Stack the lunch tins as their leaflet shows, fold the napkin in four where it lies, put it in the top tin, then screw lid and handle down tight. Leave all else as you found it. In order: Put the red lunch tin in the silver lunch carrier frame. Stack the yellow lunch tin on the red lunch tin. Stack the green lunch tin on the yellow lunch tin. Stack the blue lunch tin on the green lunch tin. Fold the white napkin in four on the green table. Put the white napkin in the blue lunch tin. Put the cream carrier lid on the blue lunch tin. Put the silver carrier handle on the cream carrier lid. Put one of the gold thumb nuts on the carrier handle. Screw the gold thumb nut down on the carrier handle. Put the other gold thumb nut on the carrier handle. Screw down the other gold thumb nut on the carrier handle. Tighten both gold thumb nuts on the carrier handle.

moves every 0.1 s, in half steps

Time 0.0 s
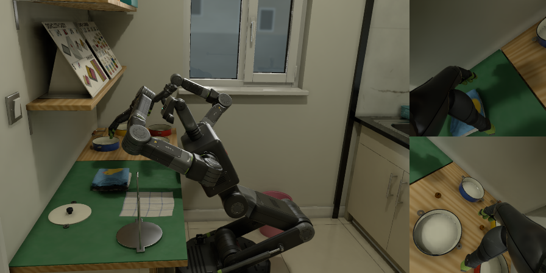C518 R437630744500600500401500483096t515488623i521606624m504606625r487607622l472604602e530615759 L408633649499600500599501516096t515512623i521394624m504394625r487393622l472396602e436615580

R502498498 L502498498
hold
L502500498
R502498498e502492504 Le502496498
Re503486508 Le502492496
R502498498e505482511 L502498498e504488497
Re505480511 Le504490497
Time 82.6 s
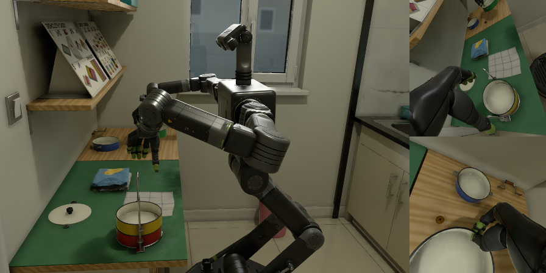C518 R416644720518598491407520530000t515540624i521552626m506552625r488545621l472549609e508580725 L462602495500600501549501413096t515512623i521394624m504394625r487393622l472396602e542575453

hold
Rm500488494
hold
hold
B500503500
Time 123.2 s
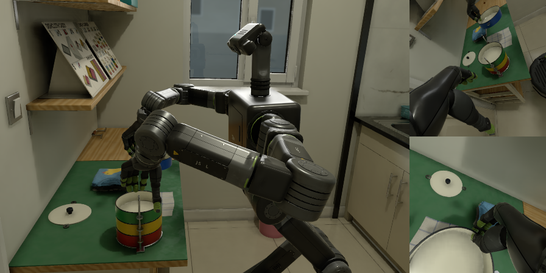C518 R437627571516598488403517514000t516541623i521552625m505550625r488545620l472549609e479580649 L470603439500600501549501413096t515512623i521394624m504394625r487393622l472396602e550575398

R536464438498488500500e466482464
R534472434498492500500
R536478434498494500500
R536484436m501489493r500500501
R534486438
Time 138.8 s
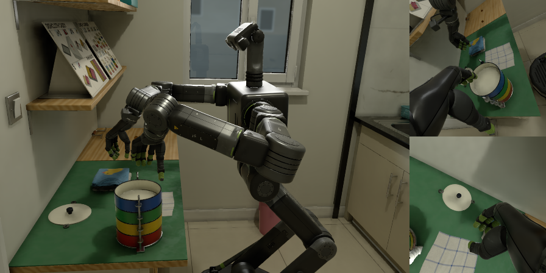C518 R426621553517598494402518513030t515524625i521569625m504569625r488570622l473571610e456575631 L467603481500600501546501411096t515512623i521394624m504394625r487393622l472396602e547574438

hold
R505500507500498502500t500503500i500497500m500497500r500497500l500498500 L502498514500498500500t500498501i500502501m500503500r500503500l500502501
R510502513500494502500t501506499m500499500l500497500 L505498527500496500500t500492501i500508501m500508500r500508500l500506503
R518506520500488504500t501513497i500494498m501497499 L506500547500492500500t500489501i500511501m500512500r500512500l500508504
R523512525499482506500t500501500i500499500m500499500 L508502563500486500500t500488500i500513500m500512500r500512500
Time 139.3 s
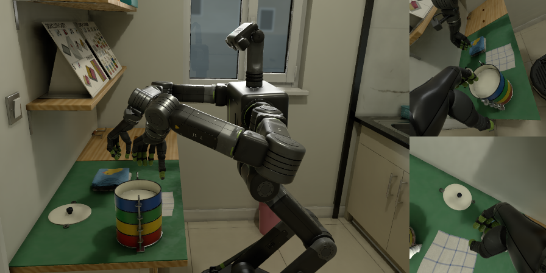C518 R427622554516599494402516511024t515528624i521566625m504568625r488567622l473569610e456576634 L468603484500600501548501412091t515506624i521401626m504399625r488399622l472400604e547574438

R525516527501478508500i500501500 L509504576500484502500t500488500i500511500m500512500r500512500l501505502
R526518531501476508500 L508506582500482502500t500487500i500511500m500512500r500512500l501507503
R528518534501476508500 L510508588500482500500t500486500i500512500m500512500r500512500l500512503
R530518538501476506500t500499500 L510512588500482500500t500488500i500511500m500512500r500512500l500515502
R530518538501476506500t500499500 L510514586500482500500t500490500i500512500m500512500r500512500l500512500
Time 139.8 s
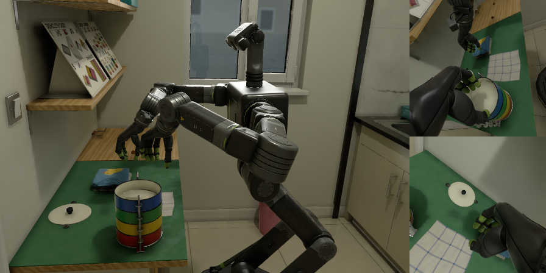C518 R434627562509600498401509489024t515528624i521566625m504567625r488567622l473569610e457579646 L470605506500600501562501422048t515485624i521422626m504421625r488421622l472417610e542574438

R528518536499476508500 L512514582500482500500t500491500i500512500m500512500r500512500l500510499
R530520536499476508500 L510518584500482500500t500491500i500506500m500505500r500505500l500510500e448490510
R532522534499476506500 L504524583500484500500t500498500i500505500m500505500r500504500l500505500
R537524531501474506500 L502534581500484500500t500497500i500502500r500502500l500504500
R537526527502474504500 L501544577500484500500t500497499i500503499m500502499
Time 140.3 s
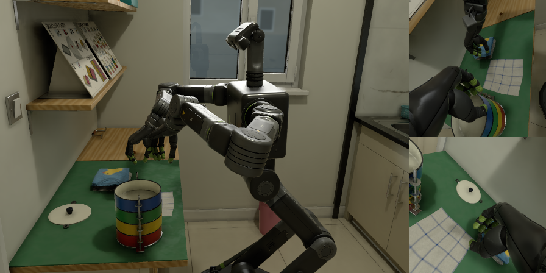C518 R442633571503600499405503467024t515527624i521566625m504567625r488567622l473569610e461582659 L471612526500600500573500432027t515475624i521433626m504433625r488432622l472430609e527573442

R535530524500474504500 L498552566502486502500t501487497i500507498m500503499
R535532524500476504500e517512540 L495560558502490502500t500499500i500501500m500501500e436518529
R538538523500476502500 L496566550500492500500t500495499i500503500m500502500
R540538521500474502500 L495568542500492500500t499505502i500496501m500499501
R540540519500474500500 L494572534500492500500
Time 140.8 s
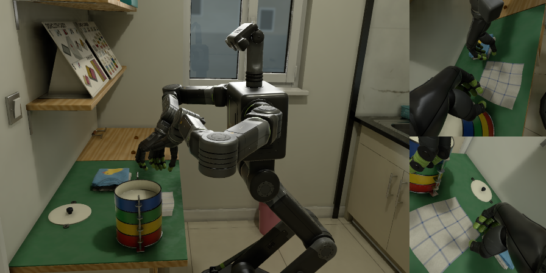C518 R450641576500600500414500449024t515527624i521566625m504567625r488567622l473569610e466587669 L470626540500600500579500439017t515468623i521437625m504435625r488433622l472431609e510578449

R542540517500474500500 L495578526500494500500
R542542515500474500500 L498580520500496502500m500499500
R545544513498474500500 L498584516500496502500e486550516
R541542511498478500500 L499578512
R537536511500480500500 L499568508500498500500
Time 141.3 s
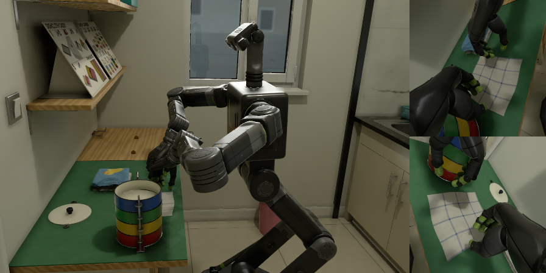C518 R461654580500600499429500429024t515527624i521566625m504567625r488567622l473569610e471592676 L469649546500600500582501442024t515473625i521434625m504434626r488433622l472431609e505591454

R527526509500484500500 L500550504500498500500
R519516506500490500500 L500534502
Re502498502 L500516502
R504500500500498500500
hold
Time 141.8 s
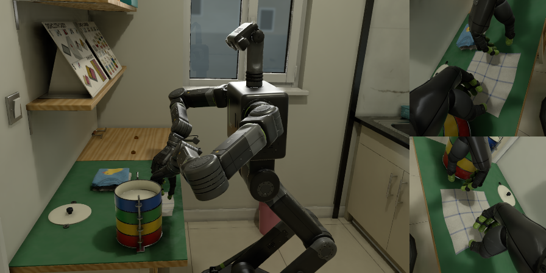C518 R465658581500600500435500424024t515527624i521566625m504567625r488567622l473569610e473594678 L468657547500600500582500443024t515473625i521434625m504433626r488433622l472431609e505596456

R502500500
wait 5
R500498498 L504496500
hold
hold
hold
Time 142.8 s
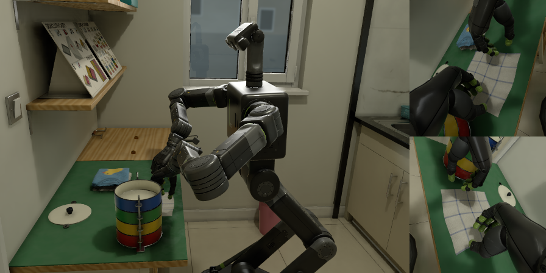C518 R465658581500600499436500424024t515527624i521566625m504567625r488567622l473569610e473594677 L469657547500600500582500443024t515473625i521434625m504433626r488433622l472431609e505596456

R502504500 L502502500
R504510502 L504510498
R507520505 L507520495500502500500
R507526507 L507528493500504500500
R507532507 L507536491500506500500
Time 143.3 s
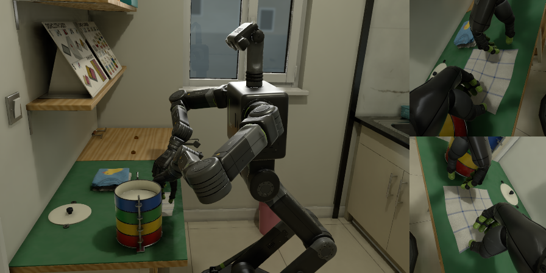C518 R466662582500600499436500423024t515527624i521566625m504567625r488567622l473569610e474596678 L469662545500600500581500442024t515473625i521434625m504433626r488433622l472431609e507598455

R507536507 L507542493
R509536505502498500500 L507540495502504502500
R508530503 L506536497502504502500e508510499
R506522501 L506526497500504500500
R504516502 L502516498
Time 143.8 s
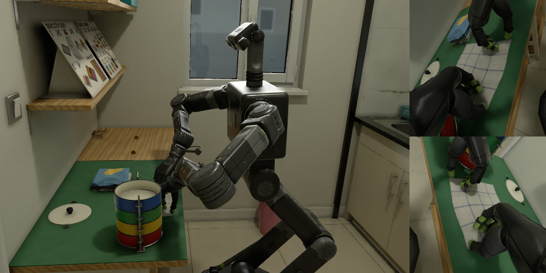C518 R468670583500600500436500423024t515527624i521566625m504567625r488567622l473569610e476601678 L471671544499600501579501439024t515473625i521434625m504433626r488433622l472431609e509601455

L504508500500502500500
L502502500
hold
hold
R502500500
R502502500 L500502500
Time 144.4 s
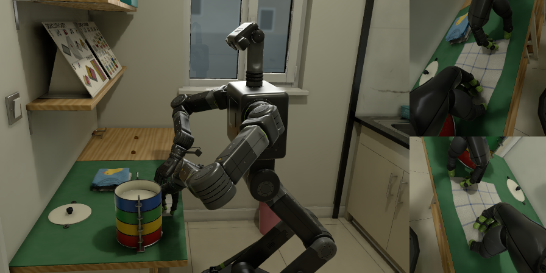C518 R468671583500600500436500423024t515527624i521566625m504567625r488567622l473569610e476602678 L471672544499600501579501438024t515473625i521434625m504433626r488433622l472431609e509602455

R500506500 L502504500
R500506500 L502506500
R502506500 L502506500
R502506500 L500506500
R500506500 L500508500
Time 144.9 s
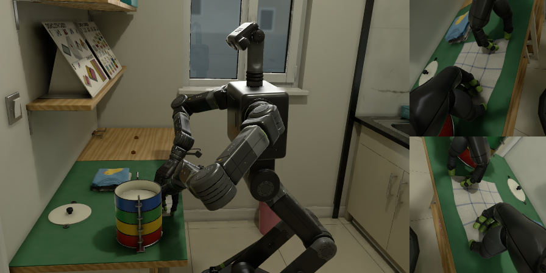C518 R468673583500600500436500423024t515527624i521566625m504567625r488567622l473569610e477603678 L471672544499600501579501438024t514473625i521434625m504433625r488433622l472431609e510603455

R500506500 L500506500t501500499
hold
Rt501500500
Ri501501501m501500500 Lt501499500
Lt501499500r500502500l500502500
Lt501495499i500502499m500501499r500506500l500506500
R502504500 Lt501490498i500505499m500503499
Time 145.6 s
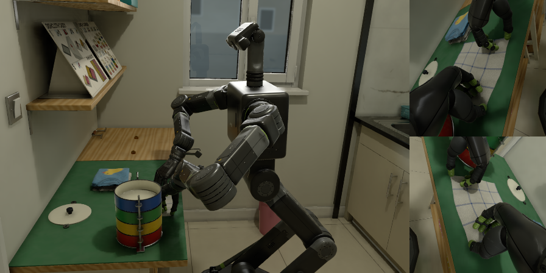C518 R468673583500600500436500423025t515526624i521565625m505566625r488567622l473569610e476603678 L471673544499600501579501438025t514474624i521434625m504434625r488435622l472433609e510603455

Rt501501500 Lt502488497i500506499
Lt502486497i500505499m500503500
Rm499500500 Lt501491498r500502500l500501500
Rt501502500i500503500 Lt500500501i500501500l500502500
R502504500500500500500t500504500i500497500m500497500r500496500l500496500 L502502498t499507503i500499501m500501501r500504500l500504500
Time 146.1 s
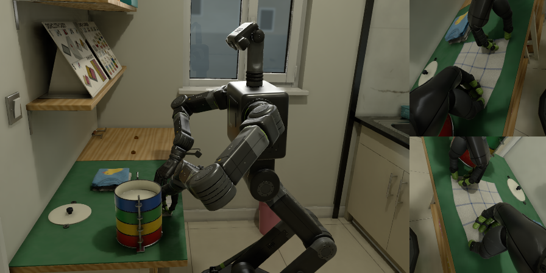C518 R468673583500600500436500423024t515527624i521566625m504566625r488566622l473568610e477603678 L471673544499600501579502438008t516462622i521440624m504438624r488440622l472438609e509603455

Rt500505500i500496500m500495500r500495500l500495500 Lt499504503i500500502m500503501r500505500l500505500
R502506500t500505500r500494500l500495500 Lt499501502i500501501r500505500l500505500
Rt500506500i500494500m500495500r500494500l500494500 Lt500498501i500503501m500504500r500505500l500505500
R500504500t500501500i500494500m500495500r500494500l500494500 L502506498t500497500i500504500m500505500r500505500l501505500
Ri500493499m500495500r500494500l500494500 Lt500496500i500505500m500505500r500505500l501505500
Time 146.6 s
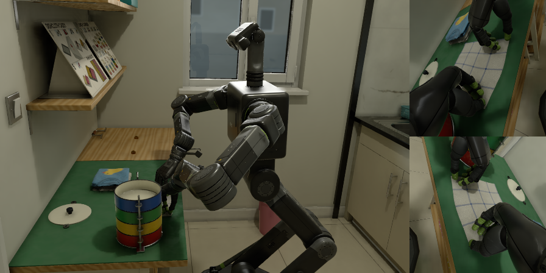C518 R468672583499600500436500423017t514528625i521561626m504558625r488557622l472559610e477603678 L471672544498600501579502438005t515462624i521442626m504444625r488448622l472446609e510603455

Rt501501499i500492499m500495500r500494500l500494500 Lt500496500i500505499m500505500r500506500l500505500
Ri500497499m500495500r500494500l500494500 L502506498t500496500i500501499m500505500l500504500
R500506500m500495500r500494500l500494500 L502506500t500496500m500505500
Rm500495500r500495499l500495499 L500506500t500495500m500505500
R500504500m500495500 L498506502t500495500m500505500
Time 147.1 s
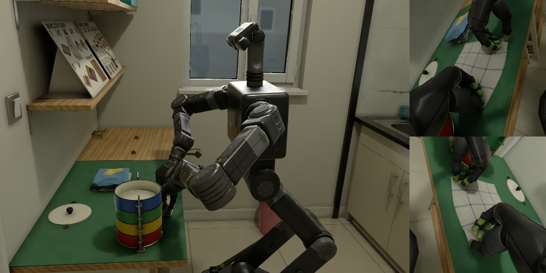C518 R468673582499600500436499423012t515529624i522559626m504551626r488548622l472550609e476603677 L471672545499600501579502438000t515459625i521443625m504450626r488453622l472451609e509603455

R500504500t500502500m500497500r500500499 Lt500494499i500499500m500502499r500498500l500499500
R498506498t501507499i499496499m500499499r500501500l500501500 L498506502t500493498i500502500m500502499r500499500
R498506498t501512497i499494498m500498498 L496506502t501488496i500505499m500502499l500501500
Rt501514497m500498499r500500501 L494504503t501487495m500502499r500501500l500501500
R494504497i500496499 L494504503i500504499m500502499
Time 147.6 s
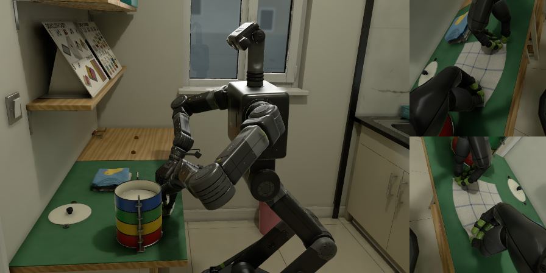C518 R468673582500600500436500423001t515534623i521552624m504548624r488549622l472550609e476603677 L470673545499600501579501438000t515455624i521445625m504452625r488453622l472451609e508603456

R495502495r500499500l500499500 L494504503
Ri500498500m500498500r500498500
R498504498t501506499
hold
Rt501507498i500498499m501498499
Rt501507498i500497499
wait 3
Rt501510497i500496499m500497499 Lt501487495i499504498m501503498
Rt502518493i499492497m500495498 Lt502480491i499509496m501505497
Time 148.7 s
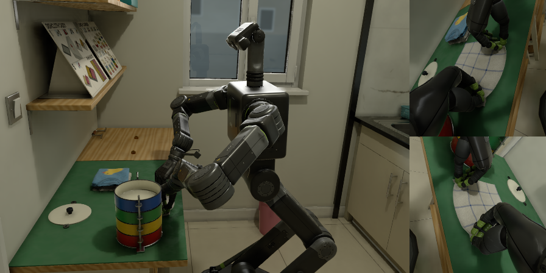C518 R467673582500600500436500423000t515537623i521551624m505547625r488547622l472549609e476603676 L470673545499600501579501438000t515456624i521446625m504453625r488453622l472451609e508603456

R500502500t502522491i499490496m500494497 L498500500t503475489i499511495m501506497
R500498502t503523491i499490496m500494497 L500494500t503477489
R498492502i499489495m501494497 L500488500
R496486500t503523490i499488495 L498484502
R498480498i499487495 L498482502
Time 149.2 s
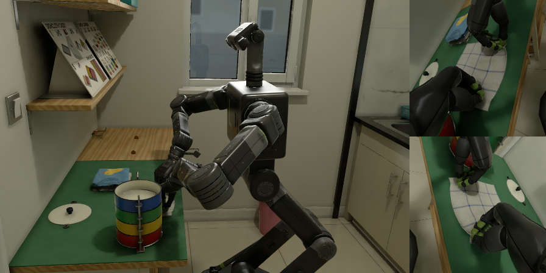C518 R467672582500600500436500423000t515539623i520551625m504546625r488547622l472549609e476603677 L469671545499600501579501438000t515451623i522446625m505453625r488453622l472451609e508602456

R498478498 L496480502
R494478499 L496480500t503480489m500503497r500496500l500496500
R494482499 L496482498
R496490500 L496488498t503480490m500504497
L498494500t503481490
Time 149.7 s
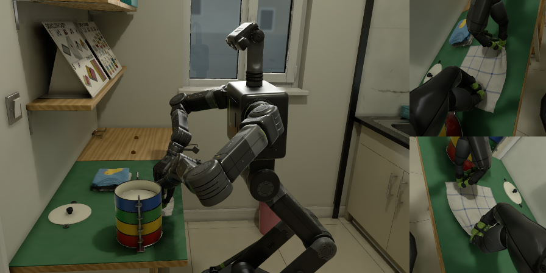C518 R465667581500600500436500423000t515539623i519551625m505546625r488547622l472549609e475600677 L468667545499600501579501438000t515450622i522445625m505452624r488449622l472448609e507600455

hold
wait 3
L502500500t503482491m500504498
L504502500t502492495i499505497m500498499r500495500l499495501
L504506500502500502500t501511501i500494500m500491500r500488500l499489501
L504510502t500525502i500486501m500480502r500485500l500483500
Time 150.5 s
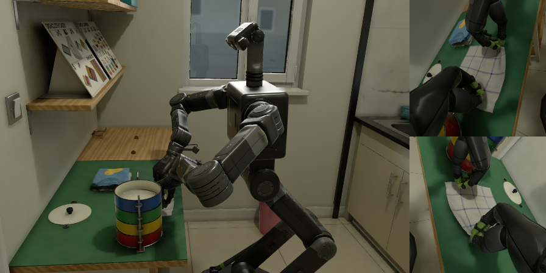C518 R465667581500600500436500423000t515539623i519551625m505546625r488547622l472549609e475600677 L468668545499600501579502438000t516452622i522443624m504449623r488444622l471442610e508601455

L504514500502500502500t499525503i500486501m500482502r500490499l501489499
L506514501m500487501r500491500l501493499
L504514500t500506500r500494500l501495500
L504512500l500496500
L502510500
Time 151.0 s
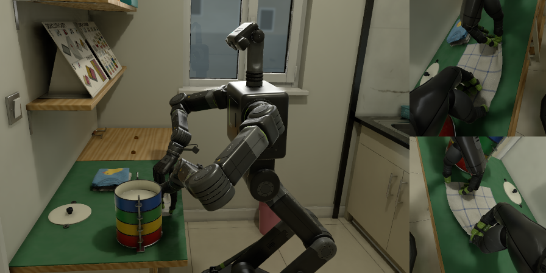C518 R465667581500600500436500423000t515539623i519551625m505546625r488547622l472549609e475600677 L469672546498600502579503438032t515476624i522429625m504430625r487429621l472427609e509603456

L502506500
hold
hold
hold
L500500500t500501500
L500504500
L502506500
L502508500
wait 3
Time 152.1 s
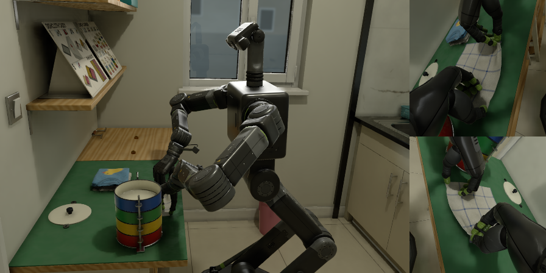C518 R465667581500600500436500423000t515539623i519551625m505546625r488547622l472549609e475600677 L469673546498600502579503438032t514477624i522429625m504430625r487429621l472427609e509604456

Lt501500501
L500506498t502500501
hold
L500506498502500502500
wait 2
L502508500500500500500
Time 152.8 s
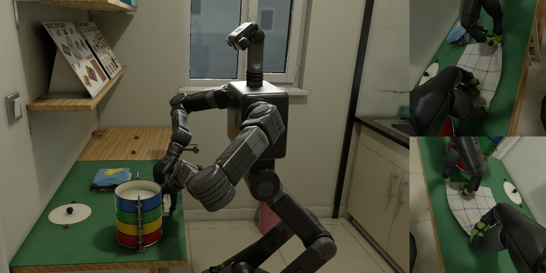C518 R465667581500600500436500423000t515539623i519551625m505546625r488547622l472549609e475600677 L469672546497600502578503438032t515477625i522429625m504430625r487429621l472427609e509604456

hold
hold
hold
Lt502500500
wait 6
Lt501497500i499503500m500503500r500503500l500503500
L502506498500500500500t501495500i499505500m500505500r500505500l500505500
L502506498498500498500i500505500m500505500l500505500
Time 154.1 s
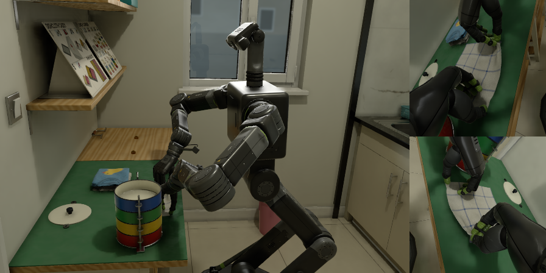C518 R465667581500600500436500423000t515539623i519551625m505546625r488547622l472549609e475600677 L469672546498600502578502438028t514476624i521433625m504433625r487433622l472431609e509604456

Lt501495500i500505500m500505500r500505500l500505500
L498504500t501495500i500505500m500505500r500505500l500505500
Lt501494500i500505500m500505500r500505500l500506500
L498506502t500493500i500505500m500505500r500505500l501506500
L498506502t500492499i500505500m500505500r500505500l501506500
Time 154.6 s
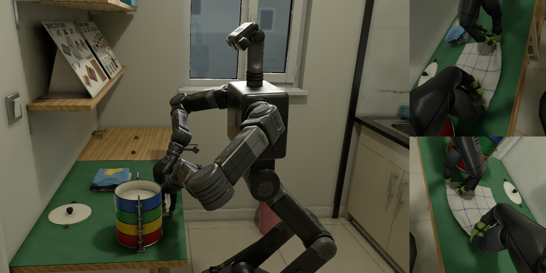C518 R465667581500600500436500423000t515539623i519551625m505546625r488547622l472549609e475600677 L469672546499600501578501438020t514475626i521440626m504441625r487440622l472439609e508603456

L496506502t501490499i500506500m500505500r500505500l500506500
L496506502t501489499i500506500m500505500r500505500l500505500
L496504502t501491499i500506500m500505500r500505500l500505500
L494504503t501493499i500506500m500505500r500505500l500506500
Li500506499m500505500r500505500l500506500
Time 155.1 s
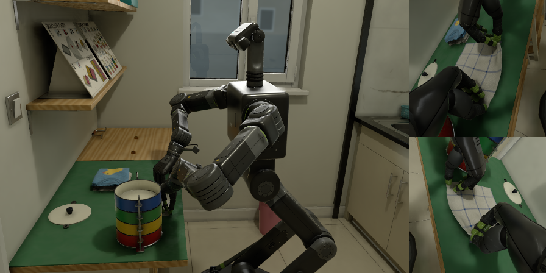C518 R465667581500600500436500423000t515539623i519551625m505546625r488547622l472549609e475600677 L469672546499600501578501438011t514474626i521449626m504449626r487448622l472448610e508603457

Li500505498m500505499r500505500
L496506502t501487497i500503499m500501499r500504500
Lt501482496i500503499m500500499
L496504503t502479495i499504499m500500499
hold
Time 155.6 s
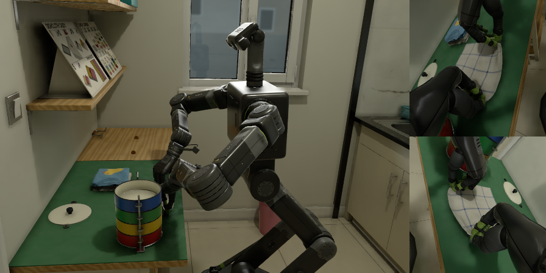C518 R465667581500600500436500423000t515539623i519551625m505546625r488547622l472549609e475600677 L468673547499600501578501438000t515463624i521454624m504451624r487453622l472451609e507604457

L498504502m500501500
hold
L500504500
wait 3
Lt502490497i500506498m500502499
Lt503482493i499510496m500504498
L500502500t503477490i499512494m500505497
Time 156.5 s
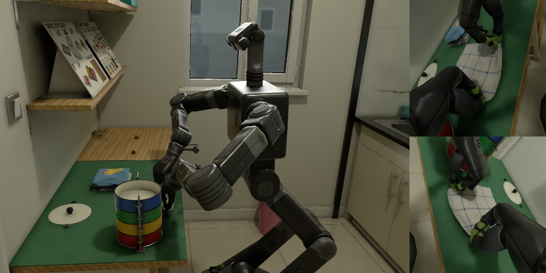C518 R465667581500600500436500423000t515539623i519551625m505546625r488547622l472549609e475600677 L468673547499600501578502438000t514461623i520454624m504453624r487453622l472451609e507604457

L498498500i499512494
L498492498
L498486498
L500480498
L498478500
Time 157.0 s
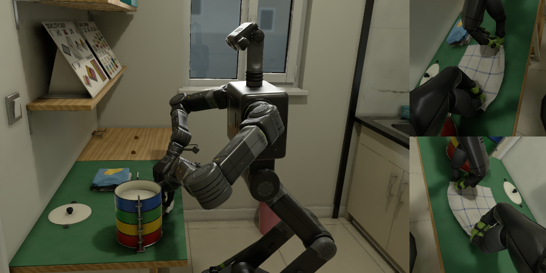C518 R465667581500600500436500423000t515539623i519551625m505546625r488547622l472549609e475600677 L467671546499600501578502438000t513457622i520453625m504454623r487453622l472451609e507603457

L498480500
L498484502
L498490502
Li499511495m501502499r500496500l500497500
Ll500496500
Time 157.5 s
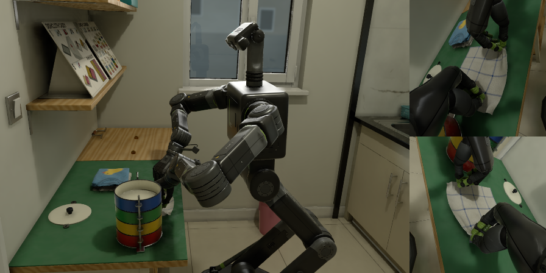C518 R465667581500600500436500423000t515539623i519551625m505546625r488547622l472549609e475600677 L467668547499600501578502438000t513457622i520452625m504454623r487451622l472450609e507601456

Lr500497500
hold
L502498500500498500500t504485494i500509496m500500499r500498500l500497500
L500498500500494500500t503500499i501493501m499490501r500491501l499493501
L500500500500488500500t502517502i501483501m499479503r500482501l499482500
L500500500500480500500t501523503i500480501m499475503r500480500l500482500
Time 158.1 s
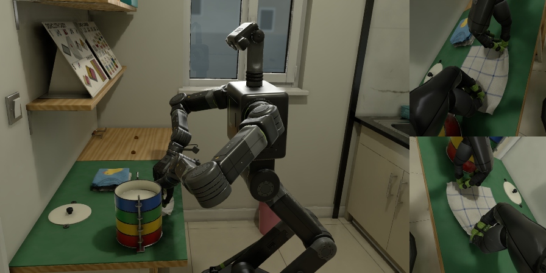C518 R465667581500600500436500423000t515539623i519551625m505546625r488547622l472549609e475600677 L467668547499600501581502441001t515460622i521445626m504443625r487440623l471439610e507602457

L500500500500476500500i500482500m500483501r500487499l501487499
L500500502500472500500t500510501m500493499r500494499l501493499
L500500502500468500500
L500500500500468500500r500499500
L500498500500468500500e488518517
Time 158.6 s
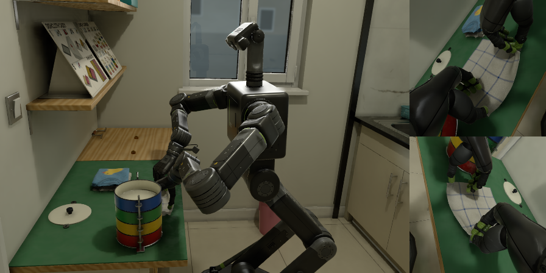C518 R465667581500600500436500423000t515539623i519551625m505546625r488547622l472549609e475600677 L466668547499600501593502464037t515479625i521427626m504427625r487427622l472425609e506608460

L500498500500468500500
L498500502498470500500
L498502500498470500500
L500504500500470500500
L502508500500474500500
